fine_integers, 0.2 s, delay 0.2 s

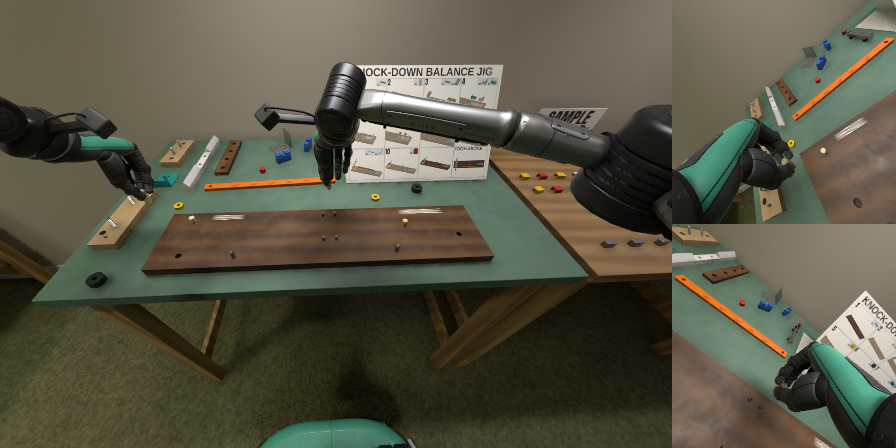R 582 -8 123, 0 0 -100, 100 6 0, 3, tips 15 38 125, 21 54 125, 4 58 126, -12 51 122, -28 54 109. L 537 350 135, 0 0 -100, -100 1 0, 5, tips 15 -37 124, 21 -56 125, 4 -57 125, -12 -51 121, -28 -53 109. Base. Head -3 38. Camera 147 -5 430, 69 -4 -72, -5 -100 1
58152,-835,12342,21467,22900,66,323,1475,3779,12466,2101,5365,12476,367,5837,12556,-1231,5098,12169,-2805,5380,10938,53671,34954,13487,-22088,22294,-46,469,1524,-3692,12421,2111,-5620,12536,403,-5704,12532,-1231,-5117,12126,-2784,-5325,10937,0,0,0,-538,6638

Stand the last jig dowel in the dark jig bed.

55667,-9023,12015,21673,22785,-8,166,1475,3879,12366,2101,5465,12476,369,5584,12421,-1231,5092,12170,-2797,5376,10939,51012,33253,12661,-22100,22316,-32,24,1513,-3978,12312,2101,-5606,12580,467,-5512,12450,-1232,-5110,12127,-2777,-5321,10938,-19,-10,-1,-534,6638
